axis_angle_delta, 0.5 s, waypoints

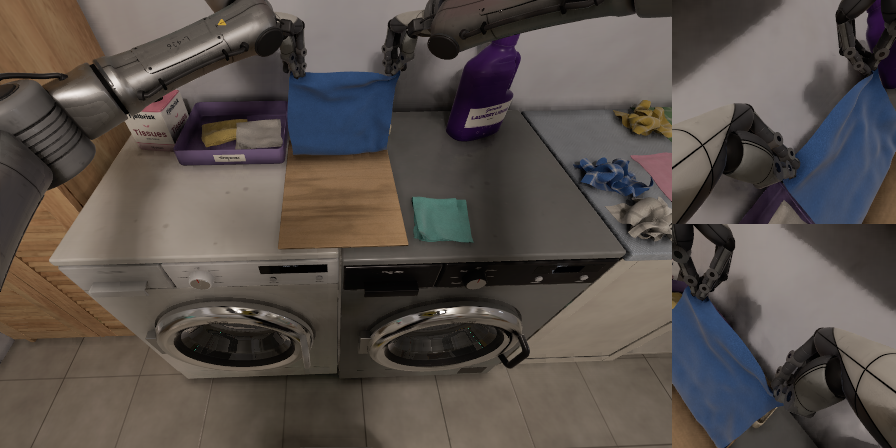R 863 -129 234, 20 9 -98, 88 43 22, 0, tips 19 51 131, 25 59 135, 6 56 134, -11 54 132. L 860 87 233, 20 -9 -98, -90 38 -22, 0, tips 18 -48 135, 27 -53 135, 7 -51 136, -11 -52 132. Base. Head 0 49. Camera 136 0 553, 65 0 -76, 0 -100 0

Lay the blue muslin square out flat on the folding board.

right position: -16.6 -0.2 -11.3; rotation: 0.47 -0.86 -0.21 2.9; thumb: 0.0 0.9 -0.4; index: -0.2 -0.9 -0.4; middle: 0.0 -0.2 -0.1
left position: -16.3 0.2 -11.4; rotation: -0.33 -0.94 0.05 2.9; thumb: 0.2 -2.0 -0.9; index: -0.5 1.2 -0.5; middle: -0.1 0.7 -0.3; ring: 0.0 -0.1 0.0
base: 0.0 0.0 0.0
